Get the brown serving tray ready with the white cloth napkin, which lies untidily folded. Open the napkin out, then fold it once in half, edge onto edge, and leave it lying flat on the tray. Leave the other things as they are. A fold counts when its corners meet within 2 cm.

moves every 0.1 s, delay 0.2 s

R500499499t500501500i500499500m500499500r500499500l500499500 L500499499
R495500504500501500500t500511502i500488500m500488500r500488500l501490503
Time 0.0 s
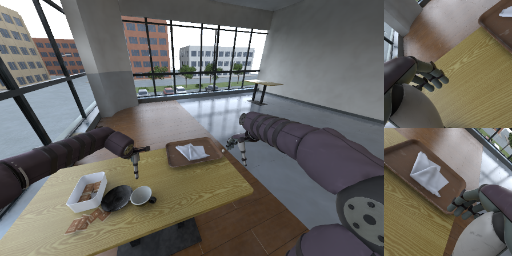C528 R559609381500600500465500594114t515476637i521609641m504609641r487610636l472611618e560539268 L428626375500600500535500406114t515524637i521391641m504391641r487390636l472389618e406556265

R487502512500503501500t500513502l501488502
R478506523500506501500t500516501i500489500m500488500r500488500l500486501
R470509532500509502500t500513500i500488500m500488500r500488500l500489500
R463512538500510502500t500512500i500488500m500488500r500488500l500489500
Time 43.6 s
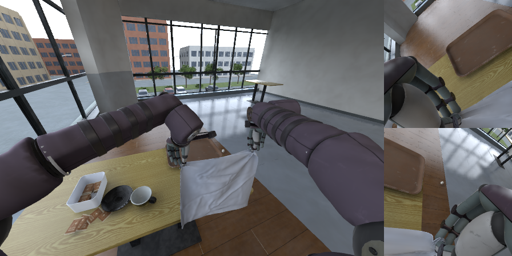C528 R572593375499600499512501599000t515534640i521546641m504543641r487542636l472545621e553538257 L492593352500600500531500405000t515467640i521455641m503458641r487458636l473455621e430547265

R484538551 L485538551501500500500
R485539550 L484539550502500500500
R484540549 L485540549503500501500
R485540549 L485541549
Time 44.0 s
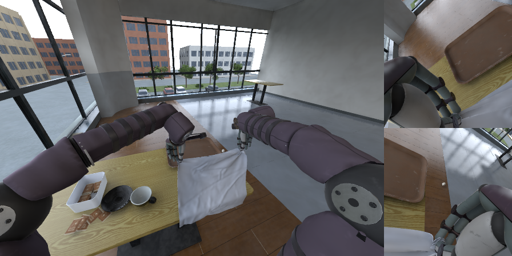C528 R567604391500600499512501599000t515534640i521546641m504543641r487542636l472545621e561540273 L487604367500600500531500405000t515467640i521455641m503458641r487458636l473455621e430553277

R485541549 L485541549503500501500
R485541548 L484541549503500501500
R484541548501501500500 L485541548504500500500
R485541548501503500500e516537555 L485541548504500500500
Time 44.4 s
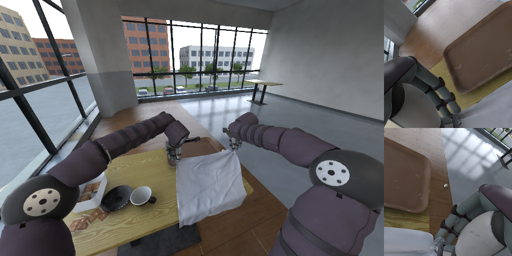C528 R562619410499600499512501599000t515534640i521546641m504543642r487542636l472545621e571547290 L482619386499600502531503405000t515467640i521455641m503458641r487458636l473455621e431561287

R485541548501505499500e510539555 L485541548504500501500
R485541549501506499500 L485541549504500501500
R485540549501506499500 L485540549504500501500
R485539550501506500500 L484539550504500501500
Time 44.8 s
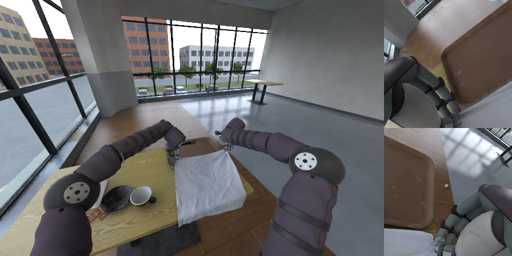C528 R557633426500600499515501599000t515534640i521546641m504543642r487542636l472545621e577558308 L477633402498600506531506405000t515467640i521455641m503458641r487458636l473455621e432571297

R485537551501507500500 L484536551504499501500
R485535551501508500500 L484535551504499501500
R487537543501507499500e478547543 L487536543
R490538530501506499500e484540532 L489539531
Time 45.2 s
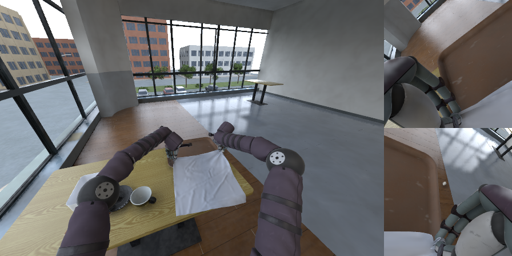C528 R552646443499600499523501597000t515534640i521546641m504543642r487542636l472545621e575572326 L472646419497600509531509405000t515467640i521455641m503458641r487458636l473455621e437584307

R496535511 L495535512499500500500
R501526495 L500528497497500499500
R502515490 L502517491
R502507492501500500500
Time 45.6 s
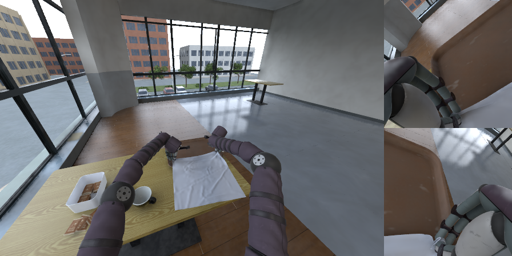C528 R549659452500600499529501596000t515534640i521546641m504543642r487542636l472545621e569586337 L469659428497600509532510406000t515467640i521455641m503458641r487458636l473455621e442599313

hold
hold
hold
hold
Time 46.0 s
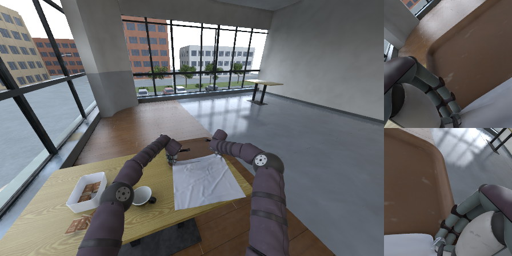C528 R549662450500600500529500596000t515534640i521546641m504543642r487542636l472545621e570585336 L469662427497600507532508406000t515467640i521455641m503458641r487458636l473455621e441600314

hold
hold
R500497499
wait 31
Rt501515495i499492496m500496497r500502500l500501500 Lt502482495i499509496m501503498r500498500l500498500
Rt501503498i500503498m500507499r499510501l500507500 Lt501495498i500497499m501492500r499490501l500493501
Rt500487500i500519500m500515499r498523501l500518501 Lt500512499i501481500m500480501r499478501l500482501
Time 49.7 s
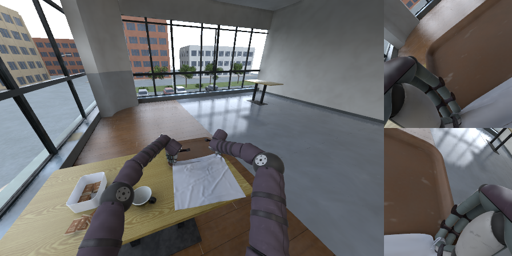C528 R549662450500600500529500596000t515534640i521546641m504543642r487542636l472545621e570585336 L469662427497600507532508405000t515467640i521455641m503458641r487458636l473455621e441600314

Rt500478500i500523500m500528501r499525501l500522500 Lt500521500i500476500m500476501r499476500l500478500
Rt500480501i500519500m500521500r501516499l500521499 Lt500521500i500482500m500485499r501484499l500479499
Rt500490500r502508499 Li500491500m500490499r501491499
Ri500502500m500502499 Lt500503500i500497500
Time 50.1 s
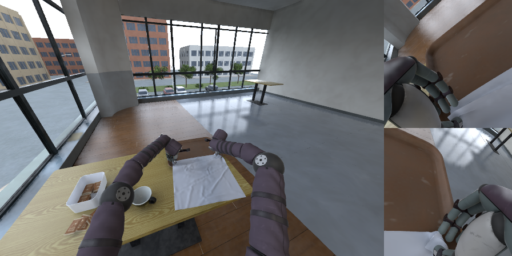C528 R550662450500600500529500596015t515527639i521559641m504555640r486559637l472558622e570585336 L469662427497600507532508405014t515472639i521442641m504443641r486441637l473442622e441600314

hold
hold
hold
hold
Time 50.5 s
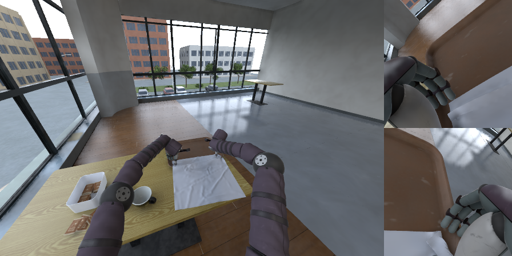C528 R549662450500600500529500596044t515512640i521571641m504572640r488572636l472575620e570585336 L469662427497600507532508405044t515487640i521428641m504429641r487428636l473425621e441600314

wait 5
R499494499 L499495499
R499484499 L499485499
R501475495500499500500 L500475496500501500500
R504471486500495500500 L502471487499502500500
R509476473500490500500 L504476476498503499500
R513485458500485500500 L506484464498504499500
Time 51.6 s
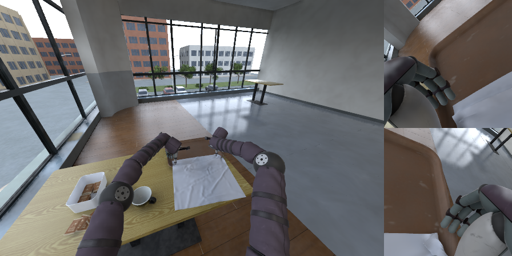C528 R550657450500600500528500596044t515512640i521571641m504572640r488572636l472575620e570583335 L469657426497600507531508405044t515487640i521428641m504429641r487428636l473425621e441598313

R516493447500481500500 L507492456497505499500e474465480
R517498441500479500500 L508497451497506499500e475465478
R518500440500479500500 L507500450496506499500
R517501443500480500500e519474455 L507501452496506499500
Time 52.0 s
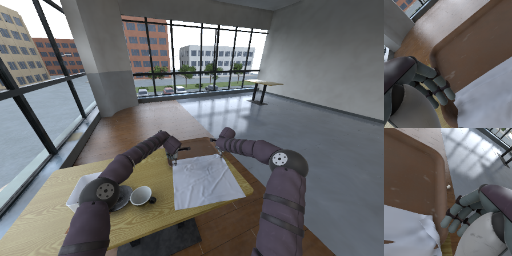C528 R554652437500600500512500599044t515512640i521571641m504572640r488572636l472575620e577573325 L472652415498600505527505404044t515487640i521428641m504429641r487428636l473425621e435588309

R516501448500482500500 L506500457496506499500
R513501457499484500500 L506500464497505499500
R509501468499488501500 L504500474
R505500481 L502500484
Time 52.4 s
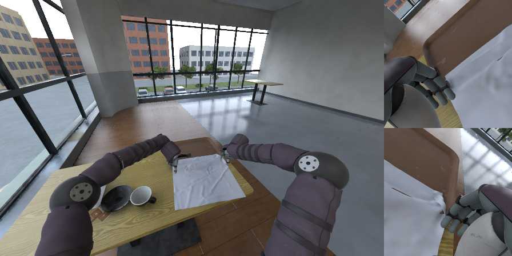C528 R560653419500600501489499599044t515512640i521571641m504572640r488572636l472575620e583563310 L474653400500600501520502402044t515487640i521428641m504429641r487428636l473425621e427578301

L501499492499501500500
R500499497500499500500
hold
L499499499
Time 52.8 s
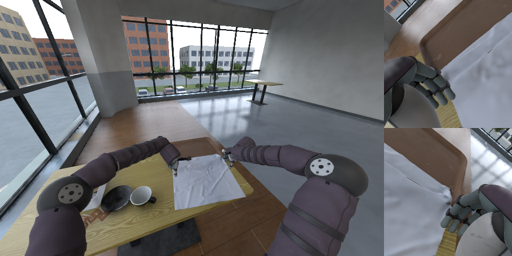C528 R562653413500600500481500598044t515512640i521571641m504572640r488572636l472575620e585560304 L475653395500600500518500402044t515487640i521428641m504429641r487428636l473425621e425575298

hold
R500505499 L500506499
R500513499 L500513500
R500522499 L501522500
R500527498 L501527500
R500526499500500500500 L501527499
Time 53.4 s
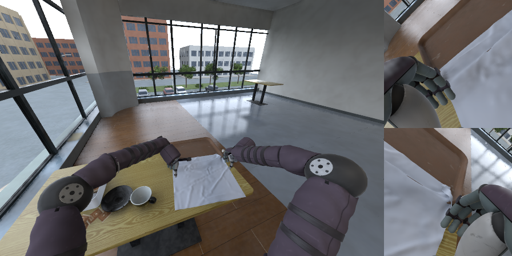C528 R562654413500600500481500598044t515512640i521571641m504572640r488572636l472575620e585560304 L475654395500600500518500402044t515487640i521428641m504429641r487428636l473425621e425576299

R500522498 L500523499
R500514498 L500515499
R499507498
hold
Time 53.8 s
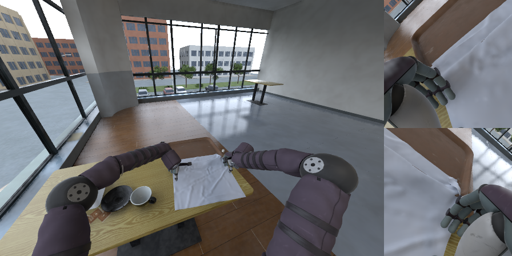C528 R562663413500600500481500598044t515512640i521571641m504572640r488572636l472575620e585563307 L476663395500600500518500402044t515487640i521428641m504429641r487428636l473425621e426579301

hold
R500499499
hold
hold
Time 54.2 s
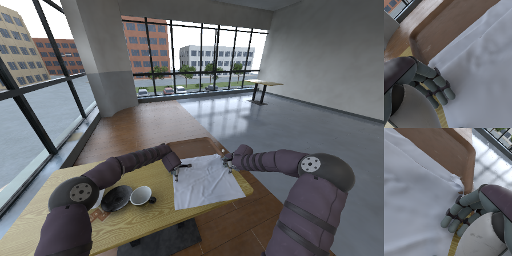C528 R562666413500600500481500598044t515512640i521571641m504572640r488572636l472575620e585563308 L476666396500600500518500402044t515487640i521428641m504429641r487428636l473425621e426579302

hold
R500500499 L500500499
R500501499 L500502499
R499502499 L500503499
R499503499 L499503499
R499503499 L499504498
hold
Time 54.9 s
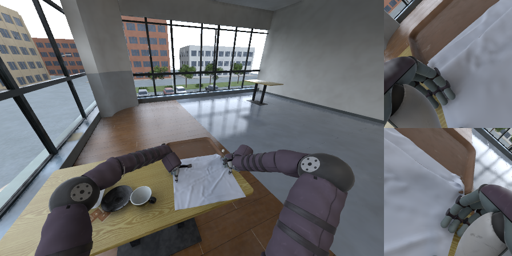C528 R562666413500600500481500598044t515512640i521571641m504572640r488572636l472575620e585563308 L476666396500600500518500402044t515487640i521428641m504429641r487428636l473425621e426580302

hold
Lm501500500
Ri500501500
hold
Rt501501500
hold
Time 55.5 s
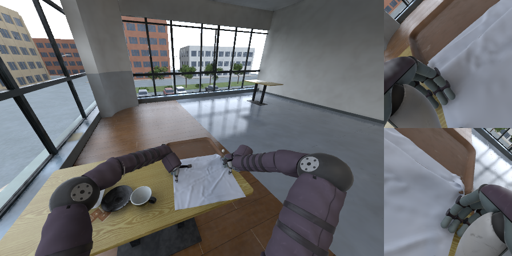C528 R562666413500600500481500598044t515512639i521571640m504571640r488572636l472575620e585563309 L476666396500600500518500402044t515488640i521428641m504429640r487428636l473425621e426580302

Rt501505500i500496500m500496500r500495500l500495500 Lt500495500i500505500m500505500r500505500l500505500
R500502499
Rm500496500r500495500l500495500 L499503498i500505500m499505500r500505500l500505500
R500501499i500496500m500496500r500495500l500495500 Lt500495500i500505500m499505500r500505500l500505500
Rt500505500m500496500r500495500l500495500 L499503499i500505500m500505500r500505500l500505500
